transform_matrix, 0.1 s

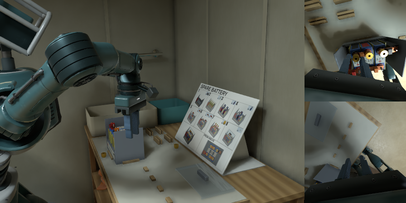R 366 -209 1000, -2 1 -100, -71 -70 1, 28. L 446 166 930, 0 1 -100, -41 -91 -1, 28. Base. Camera 158 -999 1289, 32 92 -23, 94 -34 -5
right matrix: 0.703 -0.711 -0.017 0.366 -0.711 -0.703 0.005 -0.209 -0.016 0.008 -1.000 1.000; gripper: 0.028
left matrix: 0.912 -0.410 -0.003 0.446 -0.410 -0.912 0.008 0.166 -0.006 -0.006 -1.000 0.930; gripper: 0.028
base: 0.000 0.000 0.000

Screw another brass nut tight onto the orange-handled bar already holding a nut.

right matrix: 0.703 -0.711 -0.017 0.366 -0.711 -0.703 0.005 -0.209 -0.016 0.009 -1.000 1.000
left matrix: 0.975 -0.220 -0.005 0.446 -0.220 -0.975 0.007 0.166 -0.006 -0.006 -1.000 0.931
